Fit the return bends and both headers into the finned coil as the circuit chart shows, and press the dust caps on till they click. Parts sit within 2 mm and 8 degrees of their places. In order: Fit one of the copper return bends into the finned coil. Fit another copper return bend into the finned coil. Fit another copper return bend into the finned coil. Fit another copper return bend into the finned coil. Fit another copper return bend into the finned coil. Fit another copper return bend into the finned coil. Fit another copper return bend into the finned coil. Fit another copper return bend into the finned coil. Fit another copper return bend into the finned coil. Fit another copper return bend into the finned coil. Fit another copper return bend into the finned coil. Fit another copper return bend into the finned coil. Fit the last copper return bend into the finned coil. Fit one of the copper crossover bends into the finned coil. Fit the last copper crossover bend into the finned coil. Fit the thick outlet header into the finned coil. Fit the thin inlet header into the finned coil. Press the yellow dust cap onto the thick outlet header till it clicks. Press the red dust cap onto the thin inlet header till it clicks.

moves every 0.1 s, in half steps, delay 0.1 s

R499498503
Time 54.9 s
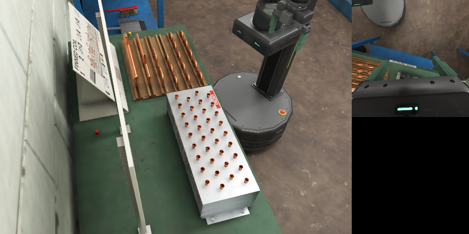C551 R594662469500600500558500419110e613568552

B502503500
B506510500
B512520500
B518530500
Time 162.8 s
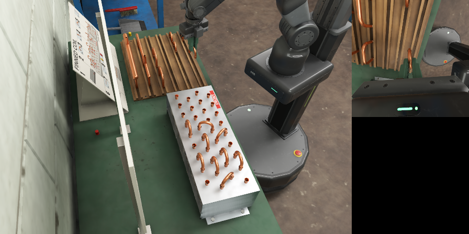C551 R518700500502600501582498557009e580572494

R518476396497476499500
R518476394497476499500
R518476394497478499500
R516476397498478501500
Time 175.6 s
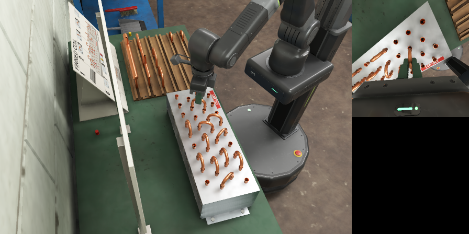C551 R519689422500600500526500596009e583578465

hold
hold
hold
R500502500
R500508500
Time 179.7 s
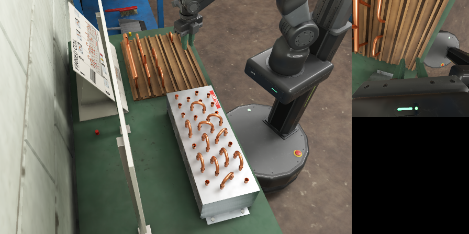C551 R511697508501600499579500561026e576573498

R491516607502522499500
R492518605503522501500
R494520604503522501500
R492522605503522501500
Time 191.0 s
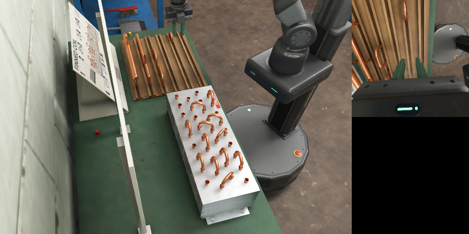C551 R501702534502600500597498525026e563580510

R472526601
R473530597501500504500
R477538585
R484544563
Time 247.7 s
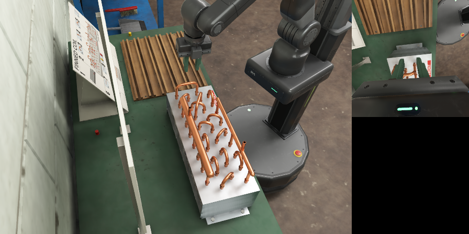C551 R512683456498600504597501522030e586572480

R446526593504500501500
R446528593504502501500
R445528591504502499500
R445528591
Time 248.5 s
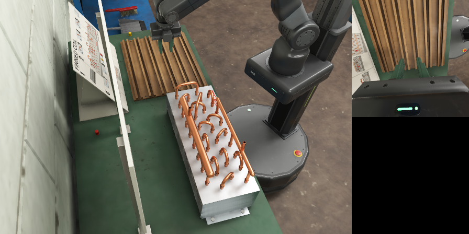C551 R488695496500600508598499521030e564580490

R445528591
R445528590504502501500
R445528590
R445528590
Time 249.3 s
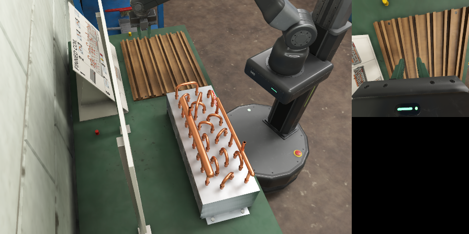C551 R462709538500599511598498520030e537602509

R445530590503502503500
R445530590
R447532589
R449536584503500503500
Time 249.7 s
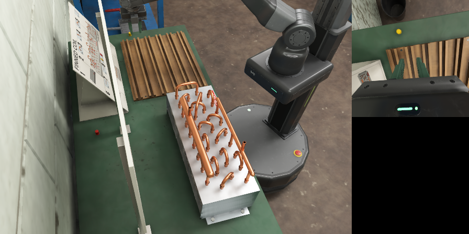C551 R449716558500599512598498519030e527618520

R453536576
R468534554501500504500
R485532531501500504500
R496518512
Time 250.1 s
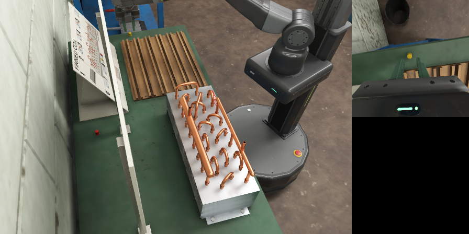C551 R442724570498599513598500519030e522632526

hold
hold
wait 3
R503496497
hold
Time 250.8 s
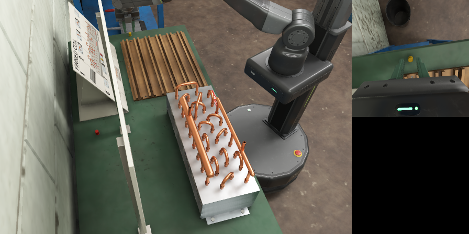C551 R442725570497599513598500519030e522633526

R503498497
hold
hold
R503506501
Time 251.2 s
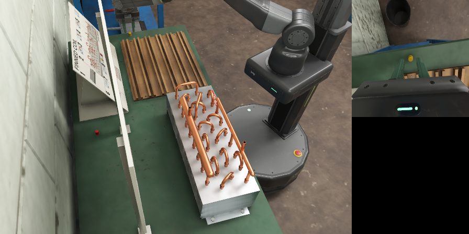C551 R442725570497599513598500519030e522632526

R503516503
R503520503
R501518504500502500470
R501512502
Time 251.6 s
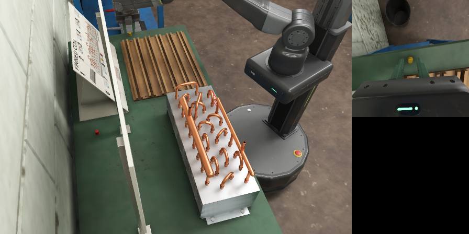C551 R442728570498599513598500519030e521634527

hold
R502500499
hold
hold
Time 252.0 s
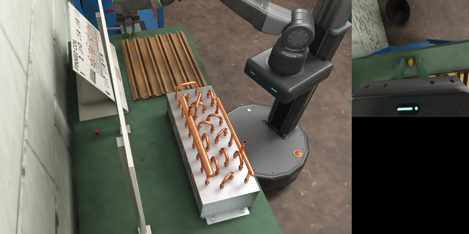C551 R442730571498599513598500518013e520636527

hold
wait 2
R505480496
R508462487
R518450460500506500500
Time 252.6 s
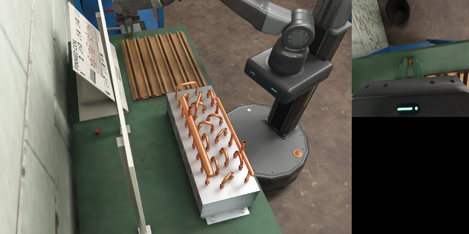C551 R442729571498599513598500518013e521635527

R528450431501512497500
R536450411501514497500
R540454403499516498500
R541458401499516498500
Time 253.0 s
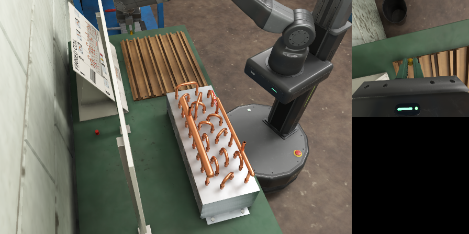C551 R448718555500599514600499510013e527617516

R541460401499516496500
R541462401499518496500
R541462401499518498500
R541462399499516498500
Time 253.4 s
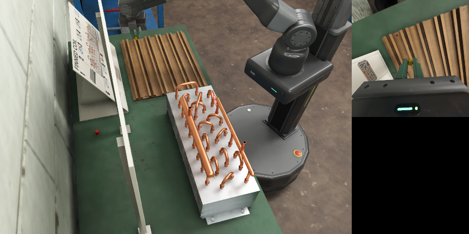C551 R455711536503599514600498498013e532608507

R541460399499516498500
R541462401501516497500
R541462401502516499500
R541462401500516500500
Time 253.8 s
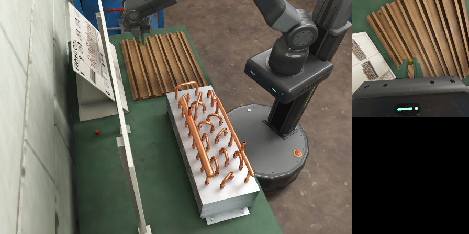C551 R464702512506599514599497485013e542597494

R543462400500516500500
R543462400500516500500
R541462401499516498500
R541462401499516498500
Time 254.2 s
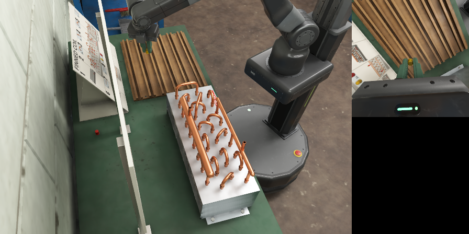C551 R473694490507599514596497473013e551591484

R541464401500516500500
R541462401500516500500
R543464400500516500500
R541464401500516500500
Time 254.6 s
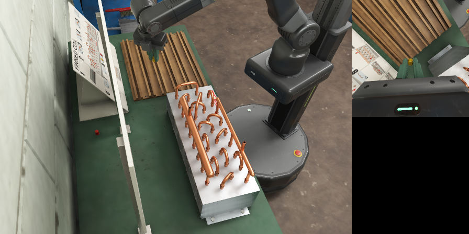C551 R480687471508599513593497463013e557588478

R541464401498516501500
R541462401498516501500
R541462401500516500500
R541464401500516500500
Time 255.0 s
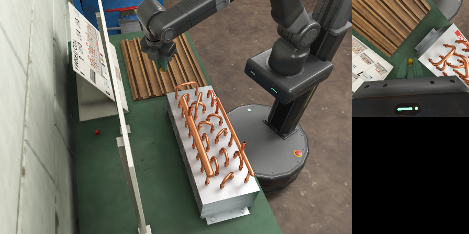C551 R490678447509599512587498451013e565585468

R541464401501516502500
R542464402501516502500
R542464402498516501500
R541466401498516501500
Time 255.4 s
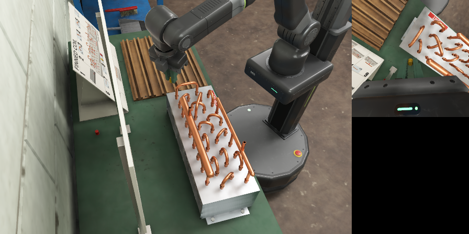C551 R498671425509599512580500440013e571585461

R541468401500516500500
R539474408501514502500
R535484418499514503500
R525500445498510501500
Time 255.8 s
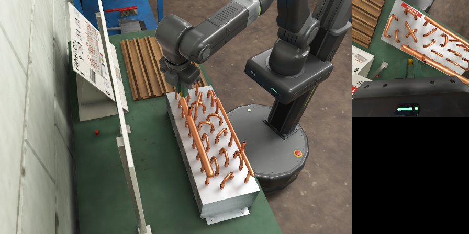C551 R506665407510599511574500433013e573587454

R515516469
hold
R502504499
R501498504498502501500
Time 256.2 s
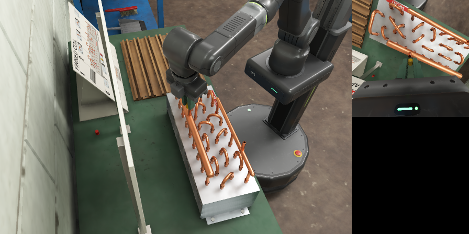C551 R509667398510599510571500429013e574590449

hold
hold
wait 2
R499500503
R499500504
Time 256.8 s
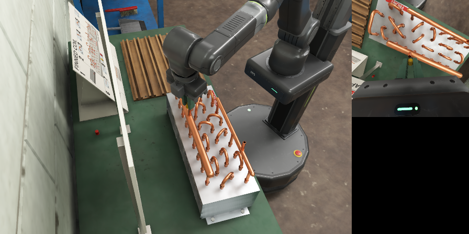C551 R509667398510599509570500429013e574589450

hold
hold
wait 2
R503500503
R505504507
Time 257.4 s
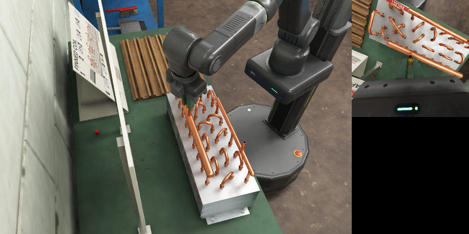C551 R509667398510599509570500429013e574589450

R506504506
R506504506
R506504506
R505506507
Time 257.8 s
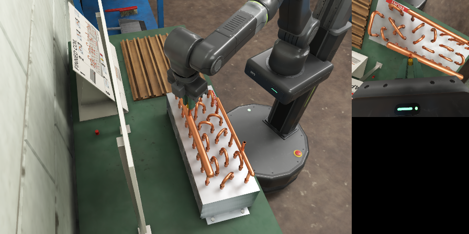C551 R510669399510599510570500429013e575588451

R504508505
R503508503
R501510502
R501510502
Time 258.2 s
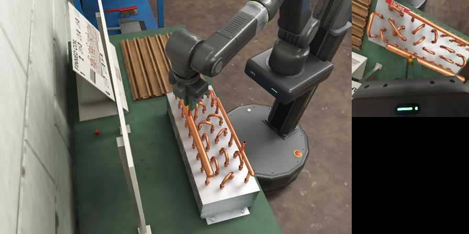C551 R510670400510599510570500429013e575589451

R501510502
R501510502
R501510502
R501510502
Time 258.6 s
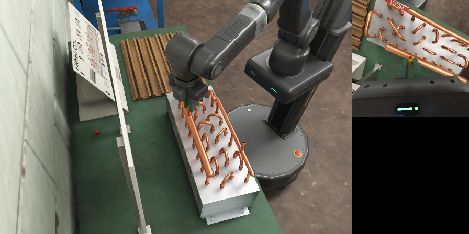C551 R510673400510599509570500429013e574589450

R503510501
R503514501
hold
hold
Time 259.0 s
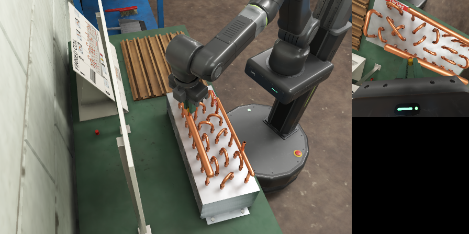C551 R510674400510599509570500429013e574589450

R501506502500500500517
R501496502
R501482504
R501466508501498502500
R494460532501490508500
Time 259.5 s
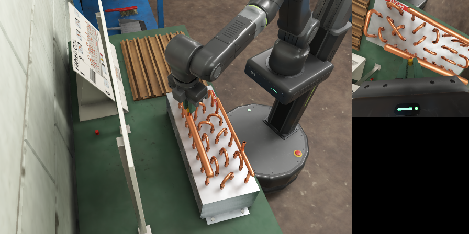C551 R510672400510599510570500429021e575588451

R486468556500484513500
R477482578500480517500
R473498590501476521500
R473508597502474523500
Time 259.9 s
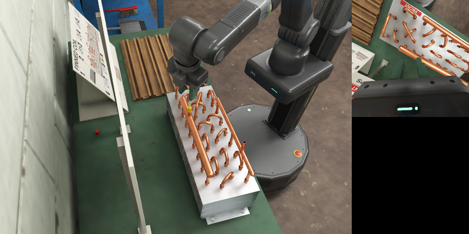C551 R507667410501599511577506436030e578583458

R475510596502472523500
R476512593502474523500
R477512585503478520500
R481510566503482516500
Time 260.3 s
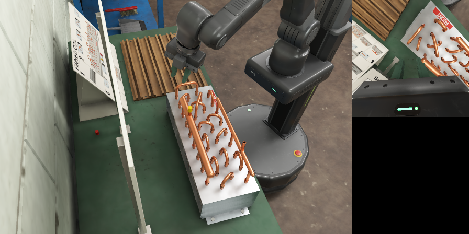C551 R501669430482598510586520453030e584576470

R488506544502488512500
R495502523500494506500
hold
hold
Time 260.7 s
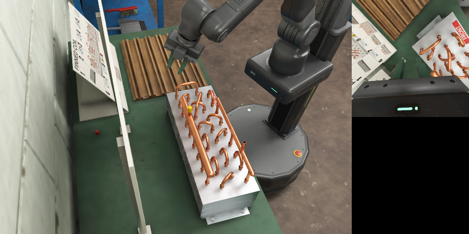C551 R498671441473596509588528462030e586573475

hold
hold
hold
R503490501e500490500
R503474501e500474500
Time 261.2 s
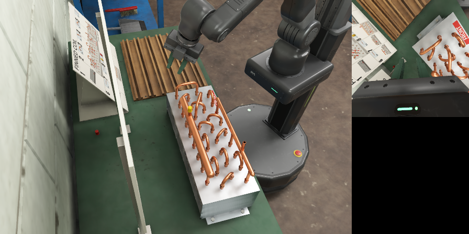C551 R498671441473596509588528461030e586573475

R503456501e500460500
R503448501e503456501
R503448501e503456501
R503452501e501458502
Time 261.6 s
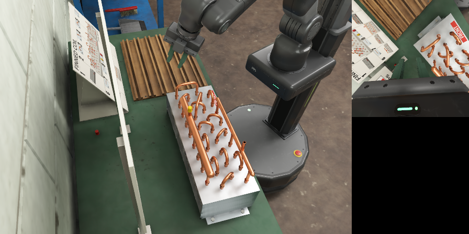C551 R498662441473596509588528461030e587566475

R501458502e500460500
R501470502e497462497
Re494476496
hold
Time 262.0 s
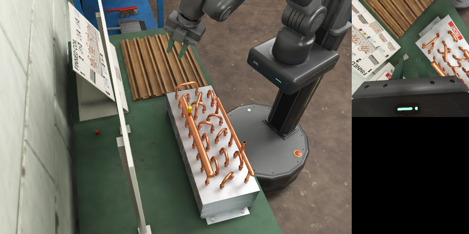C551 R498654441473596509588528461030e587557475

hold
hold
R503496501
hold
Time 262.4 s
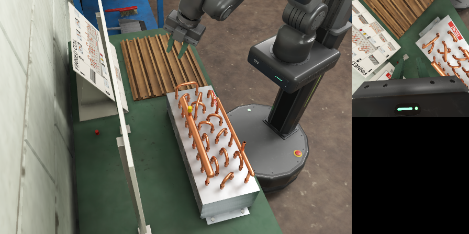C551 R498654441473596509588528461030e586556475

B503504500
B507511500
B511519500
B515526500
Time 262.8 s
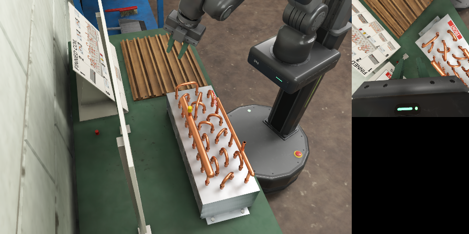C551 R498653439473596508588528461030e586556473

B520533501
B524539501
B527544501
B530549500
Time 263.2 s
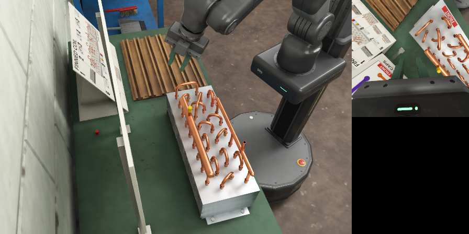C551 R500654423473596509588528462030e588556457

B532553500
B534556501
B535559501
B537560501
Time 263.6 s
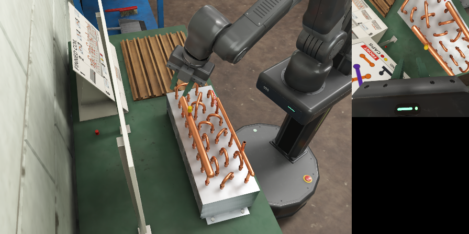C551 R502654392473596509588528462030e590556423

B537561500
B537560500
B536559501
B534557501
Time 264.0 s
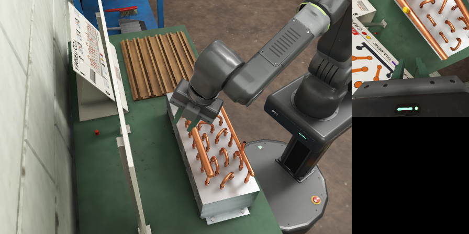C551 R504654365473596509588528462030e592556400

B532554500
B530549500
B527544501
B524539501
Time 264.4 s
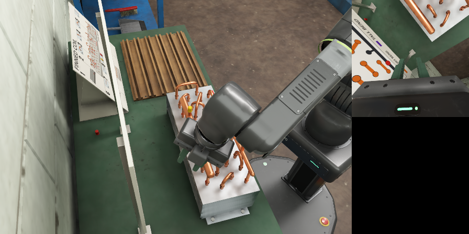C551 R507654338473596509588528462030e595556373

B520534500
B516527500
B512519500
B508512501
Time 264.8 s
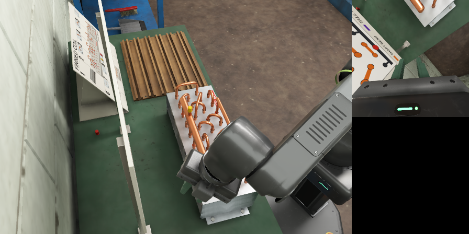C551 R509654319473596509588528462030e596556354

hold
hold
hold
hold
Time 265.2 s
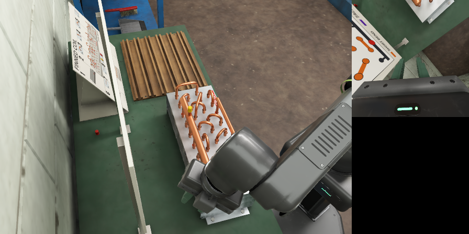C551 R509653317473596509588528462030e596556352

hold
hold
hold
R495512510504502501500
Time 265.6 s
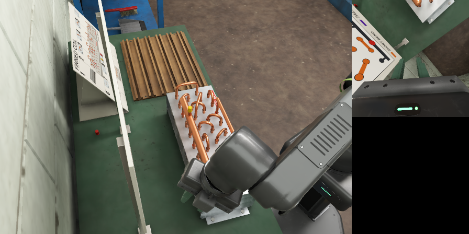C551 R508654317473596509588528462030e596556352

R486528522510504499500
R476548534516508498500
R467562546521510499500
R464574555525512500500
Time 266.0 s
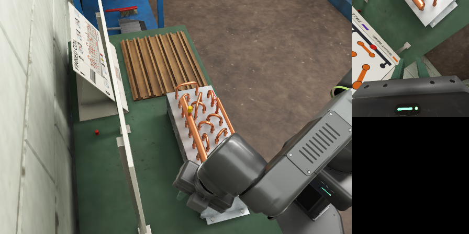C551 R505660321474595516587530461030e591559349

R464578561527512499500
R469580562527510499500
R471578563527510499500
R476576564525510500500
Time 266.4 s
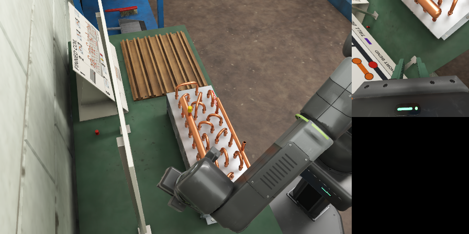C551 R498676333478591536584536461030e577568342

R480574562523508500500
R485570558523506500500
R488566555521506499500
R491562554519506500500
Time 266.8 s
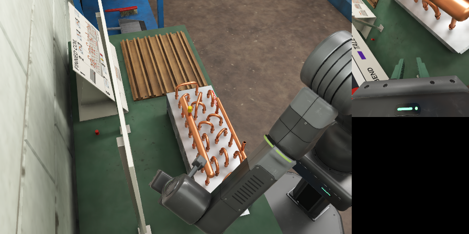C551 R492695348482581555582543463030e561582338

R493560553519508500500
R498558554520510502500
R500558555520510502500
R506556559518512502500
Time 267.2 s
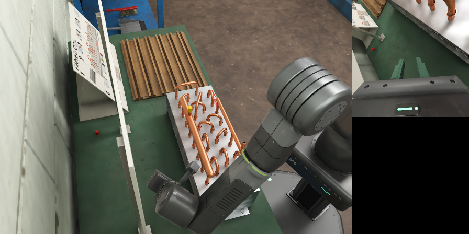C551 R491708359486573567580548464030e550594337

R509552561518516504500
R512542559517518507500
R517532553515520507500
R519522548513522508500
